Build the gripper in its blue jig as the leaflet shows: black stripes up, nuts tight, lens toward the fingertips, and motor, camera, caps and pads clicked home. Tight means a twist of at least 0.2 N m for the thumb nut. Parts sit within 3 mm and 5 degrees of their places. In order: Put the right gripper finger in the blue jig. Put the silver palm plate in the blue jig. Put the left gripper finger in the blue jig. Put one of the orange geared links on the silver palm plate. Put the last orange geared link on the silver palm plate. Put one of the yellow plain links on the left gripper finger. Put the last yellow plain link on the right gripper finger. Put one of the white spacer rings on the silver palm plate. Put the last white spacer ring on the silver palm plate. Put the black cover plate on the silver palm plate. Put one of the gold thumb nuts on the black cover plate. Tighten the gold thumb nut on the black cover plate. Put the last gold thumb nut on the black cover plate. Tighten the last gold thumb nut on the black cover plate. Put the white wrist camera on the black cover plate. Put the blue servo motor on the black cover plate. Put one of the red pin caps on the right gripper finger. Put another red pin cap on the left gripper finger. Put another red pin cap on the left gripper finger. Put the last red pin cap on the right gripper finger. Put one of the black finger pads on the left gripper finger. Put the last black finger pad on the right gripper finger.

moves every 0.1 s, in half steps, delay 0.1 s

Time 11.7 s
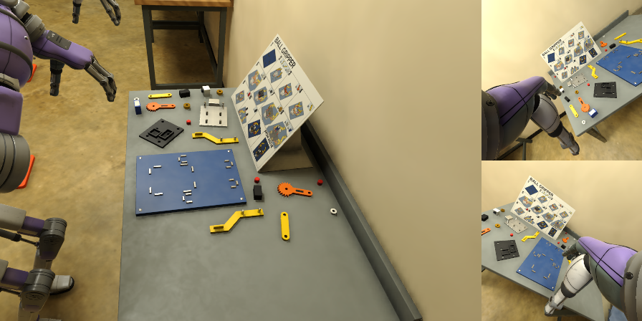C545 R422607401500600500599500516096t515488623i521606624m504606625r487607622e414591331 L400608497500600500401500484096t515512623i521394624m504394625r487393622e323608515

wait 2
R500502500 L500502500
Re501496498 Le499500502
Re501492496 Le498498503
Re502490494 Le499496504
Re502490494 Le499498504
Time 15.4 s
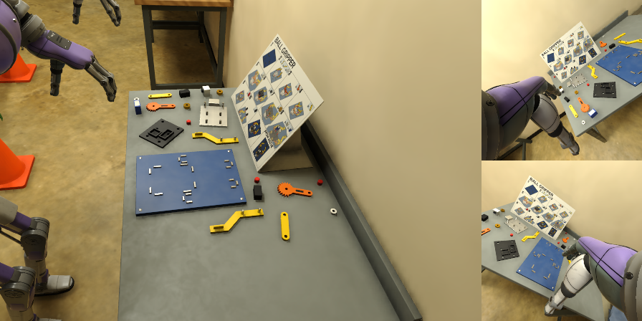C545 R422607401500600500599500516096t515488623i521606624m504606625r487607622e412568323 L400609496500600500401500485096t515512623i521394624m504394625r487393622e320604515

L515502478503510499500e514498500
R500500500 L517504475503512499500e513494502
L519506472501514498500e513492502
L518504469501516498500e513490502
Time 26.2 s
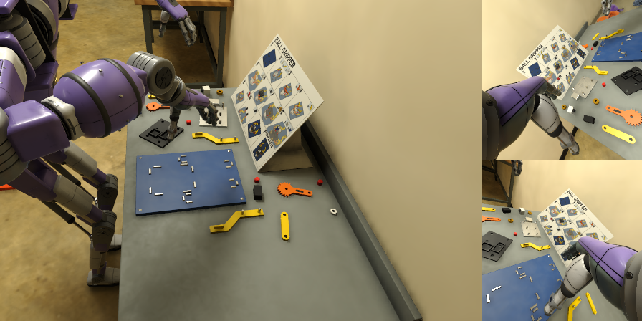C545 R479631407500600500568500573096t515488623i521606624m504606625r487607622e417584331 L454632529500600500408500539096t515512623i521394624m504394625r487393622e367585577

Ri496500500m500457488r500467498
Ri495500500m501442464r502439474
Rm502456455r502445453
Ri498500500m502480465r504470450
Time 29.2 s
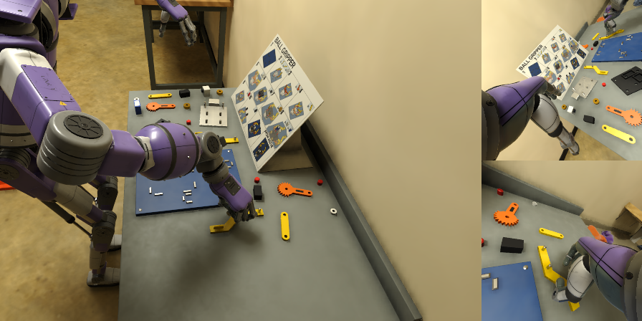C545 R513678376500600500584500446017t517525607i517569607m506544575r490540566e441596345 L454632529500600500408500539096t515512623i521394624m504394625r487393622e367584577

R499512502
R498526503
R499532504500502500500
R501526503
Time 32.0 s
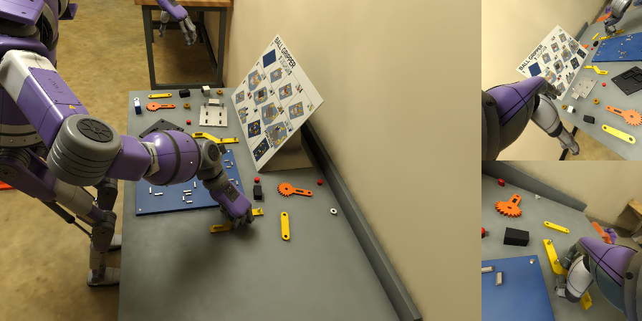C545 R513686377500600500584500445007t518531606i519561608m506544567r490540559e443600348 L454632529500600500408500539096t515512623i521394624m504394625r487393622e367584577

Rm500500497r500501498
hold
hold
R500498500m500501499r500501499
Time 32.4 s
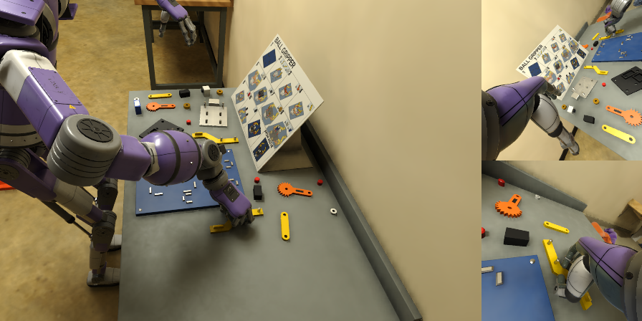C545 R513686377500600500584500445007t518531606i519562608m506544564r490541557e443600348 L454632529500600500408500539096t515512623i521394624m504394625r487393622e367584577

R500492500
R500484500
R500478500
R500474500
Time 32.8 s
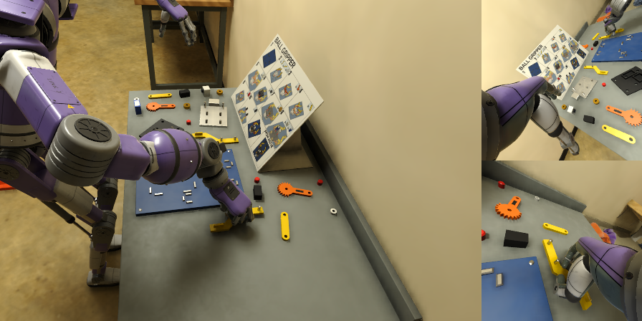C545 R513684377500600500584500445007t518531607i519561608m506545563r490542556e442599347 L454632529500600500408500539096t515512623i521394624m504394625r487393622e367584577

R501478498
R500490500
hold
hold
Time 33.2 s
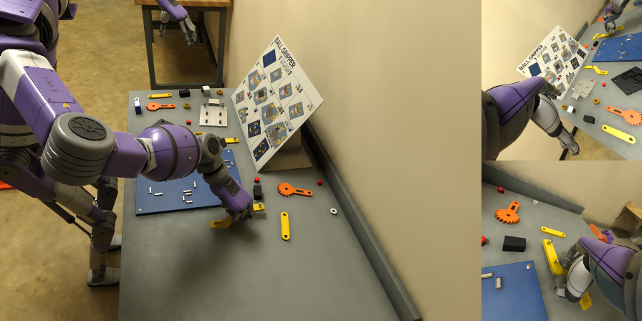C545 R513681377500600500584500445007t518531607i519561608m506545563r490542556e442598346 L454632529500600500408500539096t515512623i521394624m504394625r487393622e367584577

R498488503500488500500e496486492
R496478507500474500500
R493478510502458501500
R491484513502442501500
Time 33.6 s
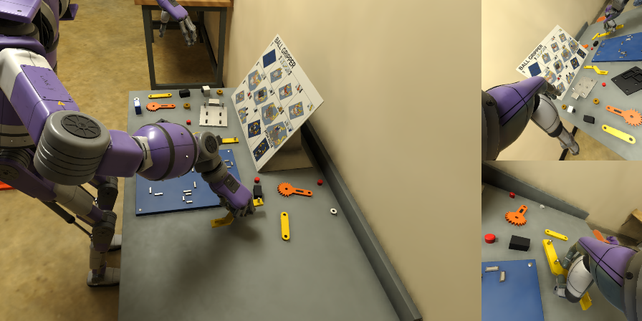C545 R512677378499600500593500462007t518531607i519561608m506545563r490542556e439595343 L454632529500600500408500539096t515512623i521394624m504394625r487393622e367585577

R490490515501428498500
R487496515501422498500
R486498517502424501500
R487500515502432501500e498478496
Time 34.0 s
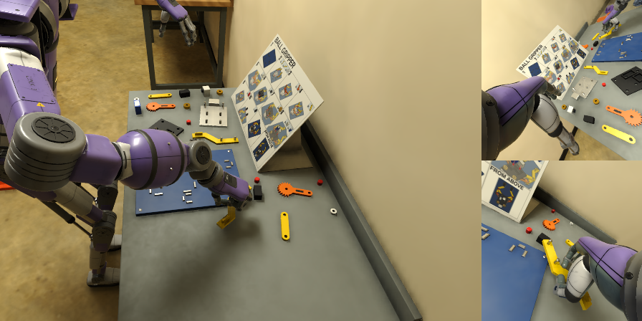C545 R509676381500600500600500510007t518531607i519561608m506545563r490542556e433593339 L454632529500600500408500539096t515512623i521394624m504394625r487393622e367585577

R490500515502436501500e506478502
R492498512502446501500e505488503
R492500509500450500500
R493502510500450500500
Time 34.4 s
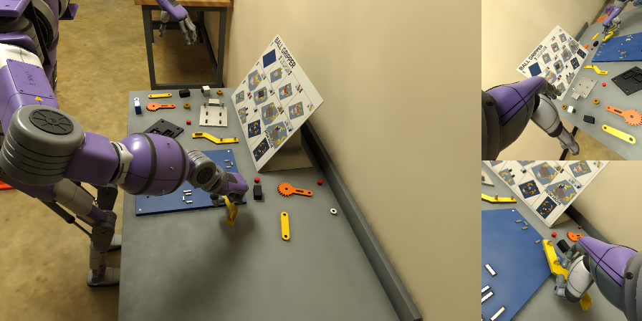C545 R507676384499600500585501552007t518531607i519561608m506545563r490542556e433589338 L454631529501600500408501539096t515512623i521394624m504394625r487393622e367585577

R491502513500444500500e502528504
R490500515500438500500e506534506
R488500514502432501500
R487496520502422501500
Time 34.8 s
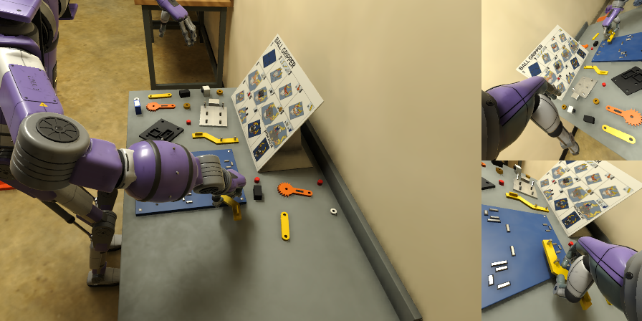C545 R505677387499600499555501584007t518531607i519561608m506545563r490542556e434594340 L454632529500600500408500539096t515512623i521394624m504394625r487393622e367584577

R485498522500418500500
R485500522500416500500
R487500520500416500500e554514549
R486502517499418502500e554510553
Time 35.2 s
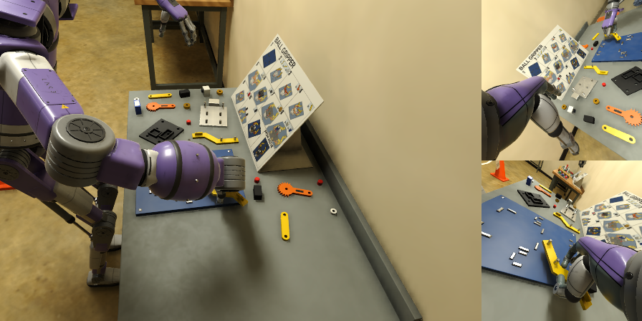C545 R502676391499600500496500600007t518531607i519561608m506545563r490542556e442599346 L454632529500600500408500539096t515512623i521394624m504394625r487393622e367585577

R488500518499416502500e552510559
R488502518497416501500e550510562
R488504518497420501500e542506560
R489512517497432501500e535508552
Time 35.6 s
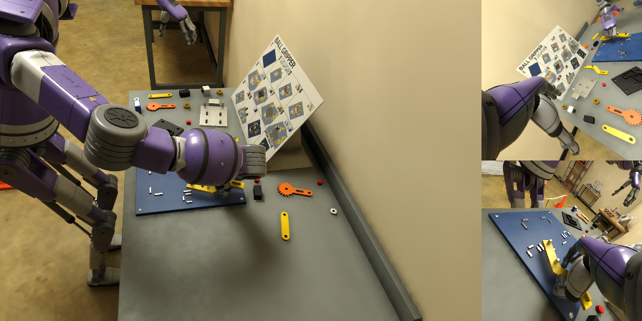C545 R499677396499600500433500574007t518531607i519561608m506545563r490542556e454601361 L454631529500600500408500539096t515512623i521394624m504394625r487393622e367584577

R492518512497448501500e525508541
R494518506497468501500
R498516503498482499500
hold
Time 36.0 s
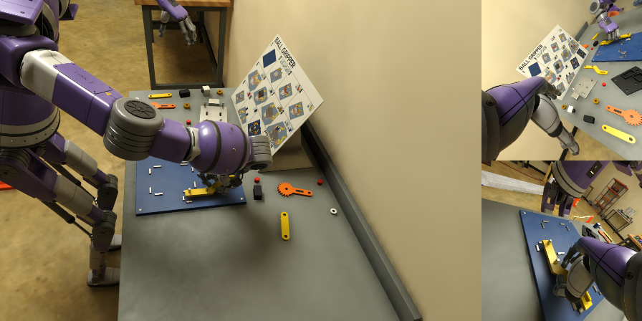C545 R497680398500600499415500553007t518531607i519561608m506545563r490542556e458603368 L454632529500600500408500539096t515512623i521394624m504394625r487393622e367585577

hold
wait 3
R497502498499500502500
R498506496498500503500
R498506496
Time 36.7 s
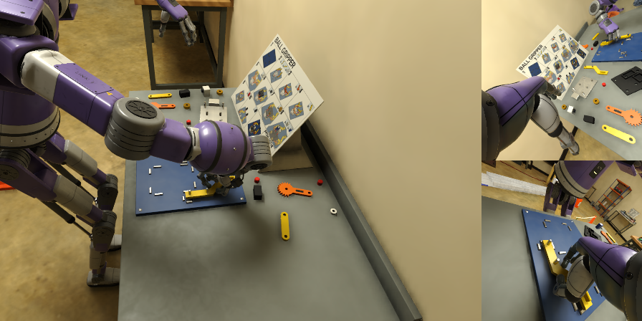C545 R497681398499600498415500553007t518531607i519561608m506545563r490542556e458604369 L454632529500600500408500539096t515512623i521394624m504394625r487393622e367585577

R498504499t502508496r500501499
R501504498
R501506498
R501506498
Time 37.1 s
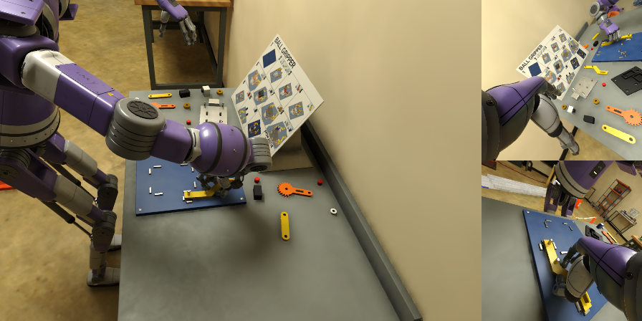C545 R497682397499600498415500553007t519531607i519561608m506545563r490543555e458604369 L454632529500600500408500539096t515512623i521394624m504394625r487393622e367585577

R501508498
hold
hold
hold
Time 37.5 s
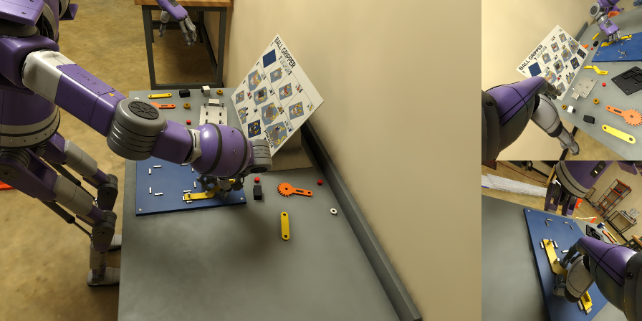C545 R497683397499600498415500553007t519531606i519561608m506545563r490543555e459605369 L454632529500600500408500539096t515512623i521394624m504394625r487393622e367585577

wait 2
Rt500504499i500495498
R501500503t500499500i500499500
R501498503i500501500
R501496503t500498500i500502500
R500486500t500497501i500503500
R498474499t500497500i500504500m500500501r500500501
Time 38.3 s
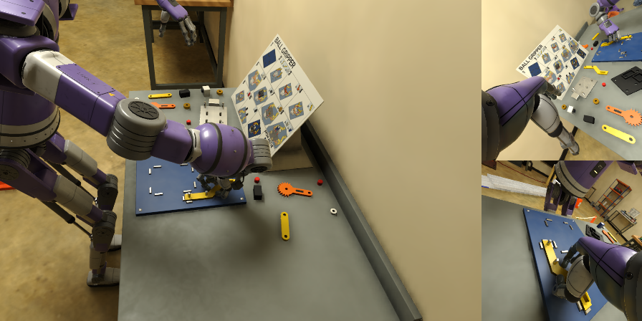C545 R497683397499600497415500553009t519530606i519562608m506545563r490543555e459605369 L454632529500600500408500539096t515512623i521394624m504394625r487393622e367585577

R498460499t499495500i499506499m500499505r500498505
R500448500t499497499m500498507r500499505
R501450503t499498500m500499507r500499505
R499462502t499500500i499501500m500500506r500499505
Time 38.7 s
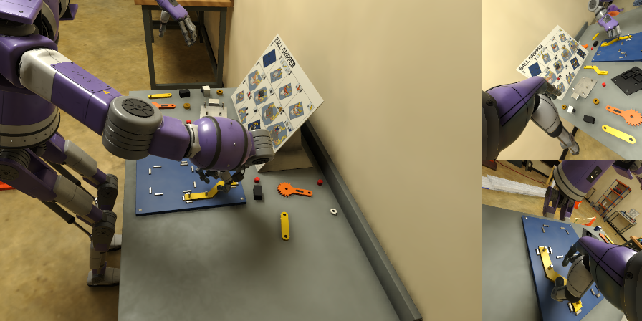C545 R497673397499600498415500553016t518525606i518569607m506543569r490542560e457599365 L454632529500600500408500539096t515512623i521394624m504394625r487393622e367585577

R499478502r500499505
R500494500r500499504
Rm500500501
hold
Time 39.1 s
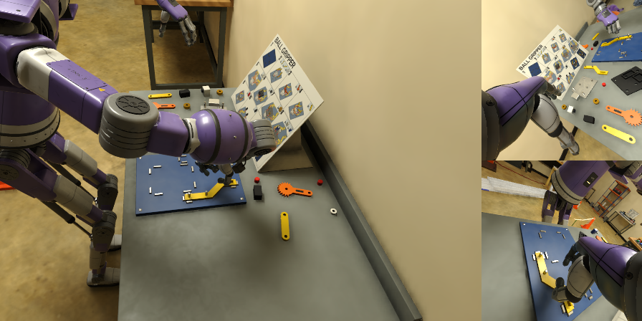C545 R497669398499600498415500553016t517525607i517569607m506543574r490540566e457598364 L454632529500600500408500539096t515512623i521394624m504394625r487393622e367585577

hold
Rt500499501i500501502m500500501
Rt500494509i500508511m499501512
Rt502482516i502522517m499510532
Rt499470515i502531513m499538547
Rt498470507i505526505m501560537
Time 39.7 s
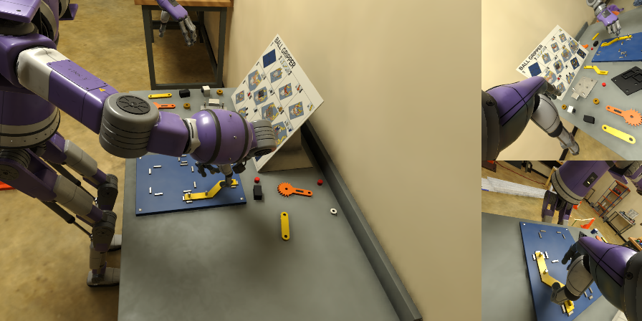C545 R497669398499600498415500553038t518513619i517586623m505547597r490540566e457598364 L454632529500600500408500539096t515512623i521394624m504394625r487393622e367585577

Rt498482501i503511500m501552518
Rt498493499i504504499m501529502
Rt499497499
Rm500503500
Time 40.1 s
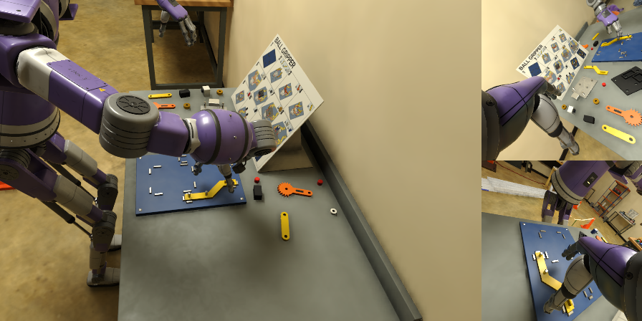C545 R497669398499600498415500553096t515489623i523605624m506605625r490540566e457598364 L454632529500600500408500539096t515512623i521394624m504394625r487393622e367585577

Ri501501500
Rt500499500
hold
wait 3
R499490516500504500500t500508502i500493502m500496500e502490501
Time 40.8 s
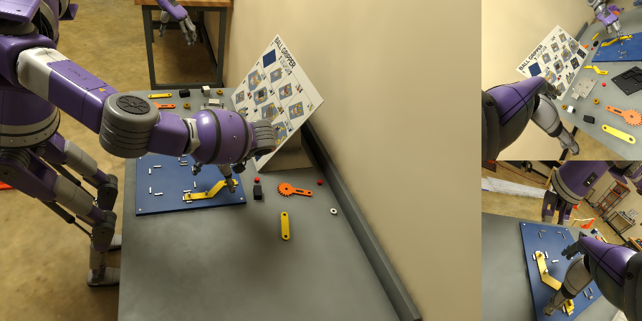C545 R497669398499600498415500553096t515487623i524606624m506607626r490540566e457598364 L454632529500600500408500539096t515512623i521394624m504394625r487393622e367585577

R498482539500510500500t500514502i500488502m500491500e503486502
R497488568500516500500t500516501i500486501m500489500e507494512
R497502594500524500500t500511500i500490500m500489500e511504519
R496506613501528498500t500509499i500492499m500489499e515508527
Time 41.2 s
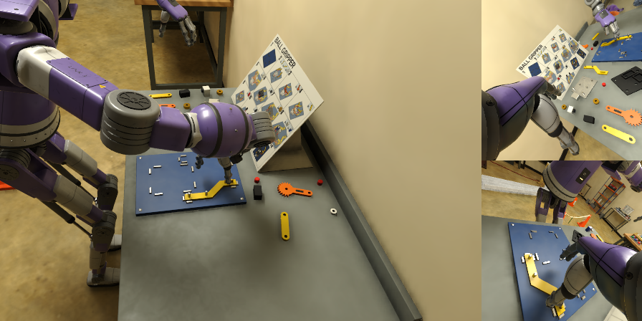C545 R496667406498600497419500559081t515500625i524594626m506598626r490540566e458597365 L454632529500600500408500539096t515512623i521394624m504394625r487393622e367585577

R494506624503530499500i500490500m500488500e516510533
R495500629503532499500t500507500i500490500m500488500e518506538
R493500628501532498500t500506500i500496500m500495500e519506544
R495502629501532498500i500497500m500496500e518506548
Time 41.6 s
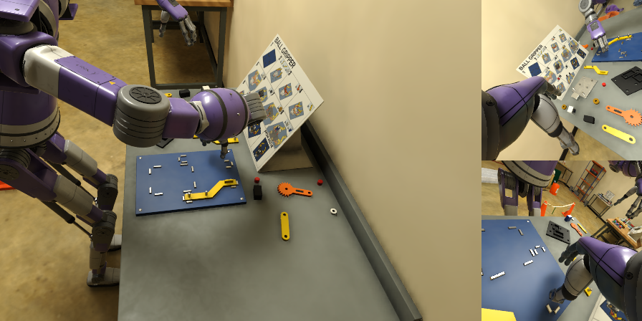C545 R495668432498600498434500575059t515509624i524582626m506584625r490540566e462598373 L454632529500600500408500539096t515512623i521394624m504394625r487393622e367585577

R497508626503532499500t500504500e518508556
R498510624503532499500t500501500e518508563
R501506624501534498500t500504500i500498500m500498500e517504567
R498506624501532498500t499500500i500500499m500499500e514502572
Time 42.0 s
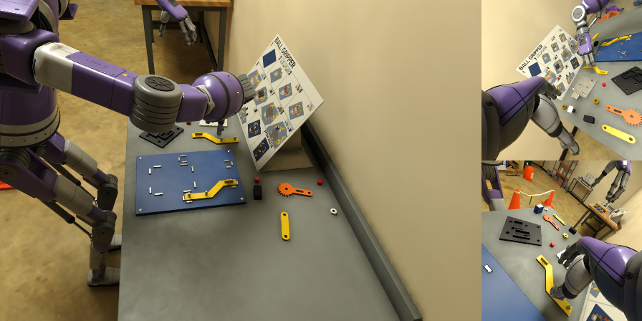C545 R494669460498600499454500589050t515514624i523579626m506580625r490540566e466599386 L454631529500600500408500539096t515512623i521394624m504394625r487393622e367584577

R495506629502532497500t500499500e513500581
R495502629501534496500i500501500e507494587
R495502622499532497500t500499500e502494590
R494504609501528498500e497494587
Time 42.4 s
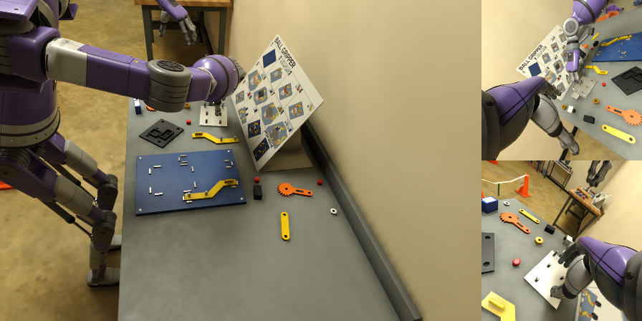C545 R493670491499600499481501598050t515514624i524579625m506579625r490540566e468599409 L454631529500600500408500539096t515512623i521394624m504394625r487393622e367585577

R494510588501522498500e493498575
R497514561502514497500
R499520533502508497500
R499514512501504498500
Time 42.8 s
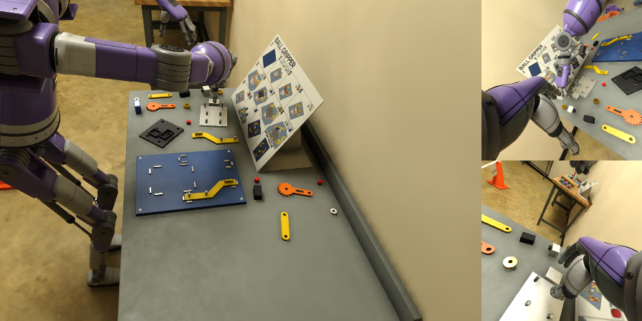C545 R492672508499600500495500600050t515514624i524579625m506579625r490540566e467600421 L454632530500600500408500539096t515512623i521394624m504394625r487393622e367585577

hold
hold
hold
hold
R500512500
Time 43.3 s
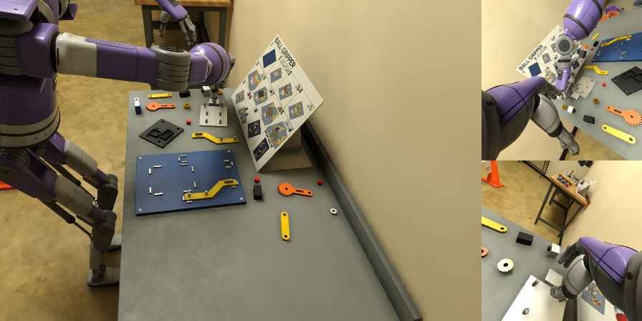C545 R491673509500600500496500600050t515514624i524579625m506579625r490540566e466600422 L454632529500600500408500539096t515512623i521394624m504394625r487393622e367585577

R499522497
R499526497
R501524498
R501520503
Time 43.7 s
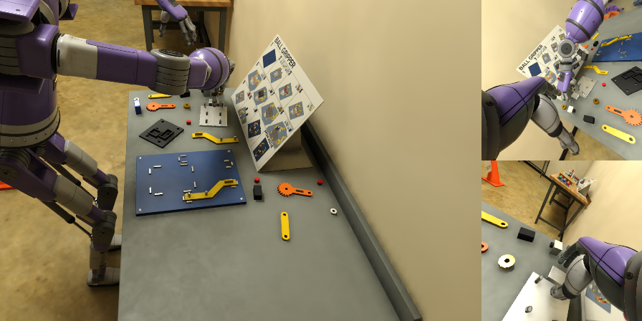C545 R491678508500600500496500600050t515514624i524579625m506579625r490540566e465604422 L454632529500600500408500539096t515512623i521394624m504394625r487393622e367585577

R501512503
R500508500
hold
hold
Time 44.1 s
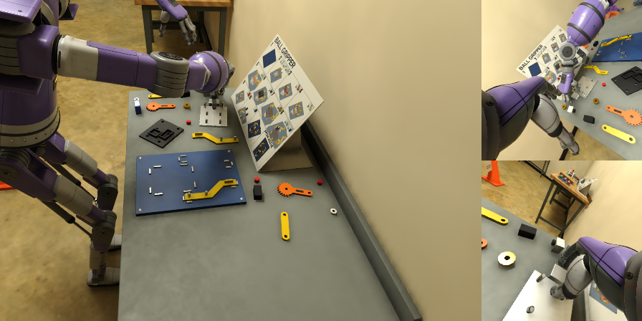C545 R492680508500600500496500600050t515514624i524579625m506579625r490540566e465606423 L454632529500600500408500539096t515512623i521394624m504394625r487393622e367585577

hold
Rt500505500i500495500m500495500
hold
Ri500495500m500495500
Rt500504500i500495500m500495500
R500502500t500504500i500495500m500495500
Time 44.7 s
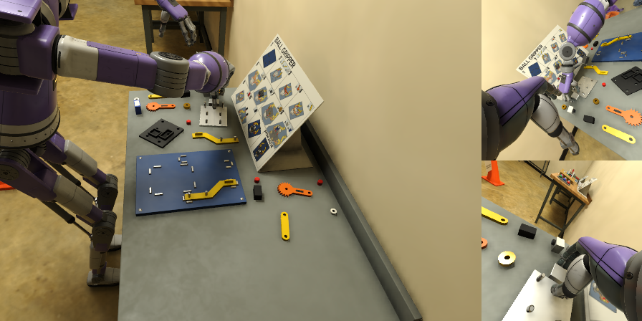C545 R492680508500600500496500600041t515518624i523574626m506574625r490540566e465605423 L454632529500600500408500539096t515512623i521394624m504394625r487393622e367585577

Ri500495500m500495500
Rt500504500i500494500m500495500
Rt500505500i500494500m500498500
Ri500499500m501500500
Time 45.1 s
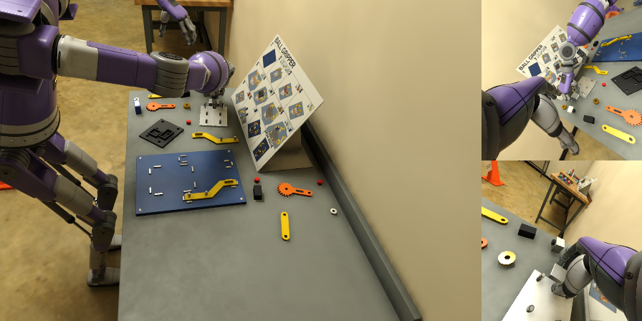C545 R492680508500600500496500600034t515520624i524569626m506569626r490540566e465605423 L454632529500600500408500539096t515512623i521394624m504394625r487393622e367585577

Rt500505500
Rt500505500m500501500
Rt500506500
Rt500506500
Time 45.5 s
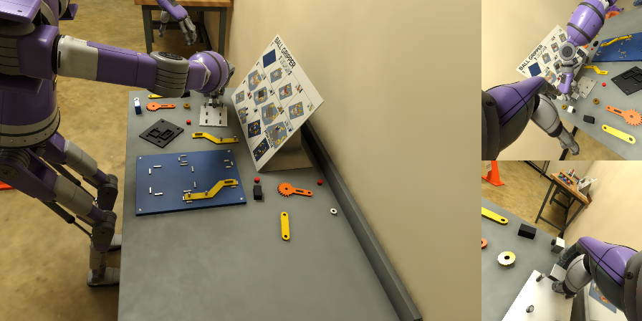C545 R492680508500600500496500600030t515525625i524569626m506570626r490540566e465605423 L454632529500600500408500539096t515512623i521394624m504394625r487393622e367585577

Rt500506500
Rt500502499i500498499m500499499
Rt501513496i499492498m500493498r500500499
Rt502525491i498486496m500487495r500500497
Rt503533487i498481495m499484494
Rr500500497
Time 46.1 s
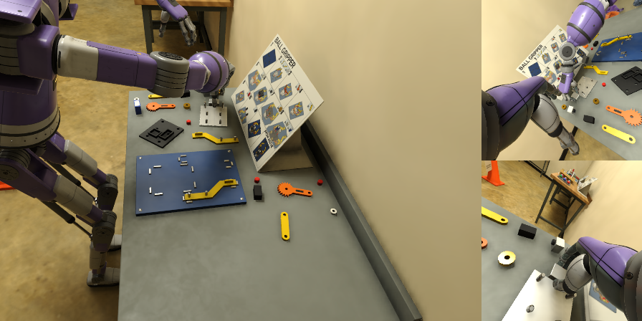C545 R492680508500600500496500600024t515528624i524568625m506568625r490541563e465605423 L454632529500600500408500539096t515512623i521394624m504394625r487393622e367585577

Rr500500497
hold
Rr500500497
hold
Rr500501497
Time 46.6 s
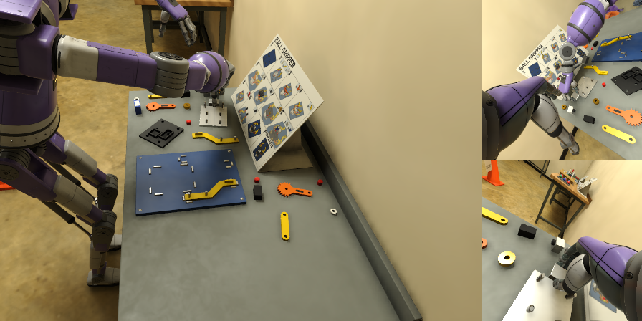C545 R492680508500600500496500600024t515529624i524567626m506568625r490541560e465606423 L454632529500600500408500539096t515512623i521394624m504394625r487393622e367585577

R500500500
R500496500
R500490500r500501498
R499482502
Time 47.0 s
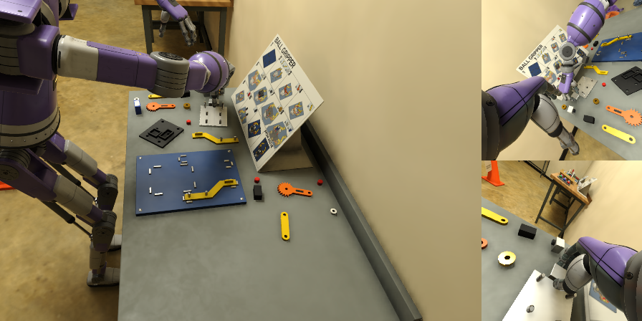C545 R492680508500600500496500600024t515528624i524567626m506568625r490542557e465605423 L454632529500600500408500539096t515512623i521394624m504394625r487393622e367585577

R497476501
R498472499
R501476498498500499500
R500484500
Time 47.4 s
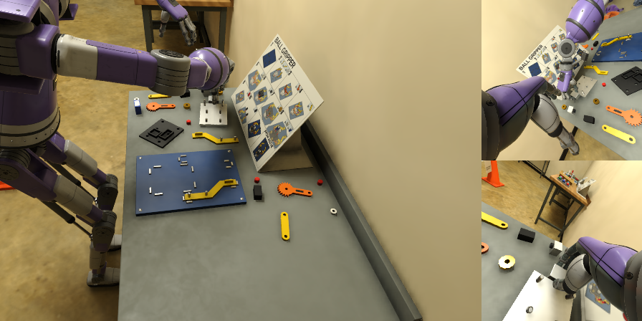C545 R491676508500600500496500600024t515528624i524567626m506567625r490542556e466603421 L454632529500600500408500539096t515512623i521394624m504394625r487393622e367585577

hold
hold
hold
R497484491497496501500e504484493
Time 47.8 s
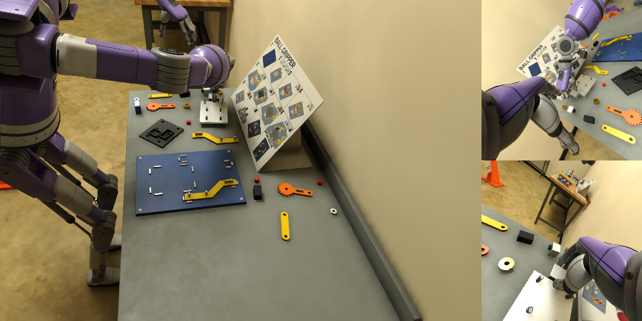C545 R491674508500600500496500600024t515528624i524567626m506567625r490542556e466601421 L454632529500600500408500539096t515512623i521394624m504394625r487393622e367585577

R491472477497488501500e507476478
R482476454498478499500m500487495r500501500e510484453
R469488431497468501500e508496435
R464494413496460502500e505500428
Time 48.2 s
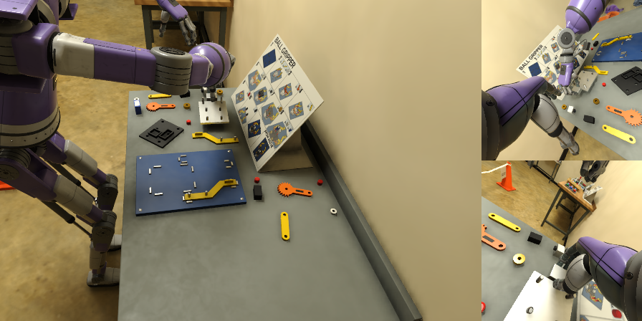C545 R488670501501600499484501599024t515528624i524567626m506567625r490543556e468598415 L454632530500600500408500539096t515512623i521394624m504394625r487393622e367585577

R465494409496456502500e499500430
R461496404496452502500e498502428
R457496396496450502500e494498426
R455498399496454502500e491496431
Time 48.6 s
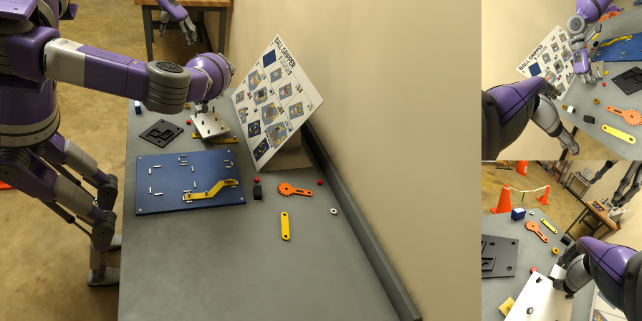C545 R480669480501600498452502587024t515528624i524567626m506567625r490543556e468599399 L454632529500600500408500539096t515512623i521394624m504394625r487393622e367585577

R455498399497454501500e487494433
R458500402496452502500e486494442
R461500404494452501500e485492447
R459498403496452499500e484490446
